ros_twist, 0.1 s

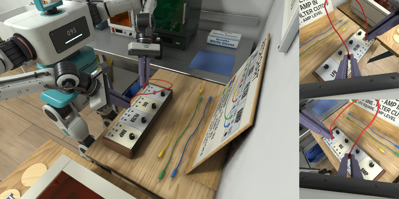R 499 -128 163, 27 54 -80, 65 -71 -26, 10. L 500 9 166, 27 -54 -80, -65 -71 27, 10. Base. Camera 840 -509 657, -38 62 -69, 87 49 -4

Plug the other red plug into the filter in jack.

right_twist: {linear: {x: 0.000, y: 0.000, z: 0.000}, angular: {x: 0.00, y: 0.00, z: 0.00}}
right_gripper: {position: 0.000}
left_twist: {linear: {x: 0.000, y: 0.000, z: 0.000}, angular: {x: 0.00, y: 0.00, z: 0.00}}
left_gripper: {position: 0.000}
cmd_vel: {linear: {x: -0.148, y: 0.000}, angular: {z: 0.00}}
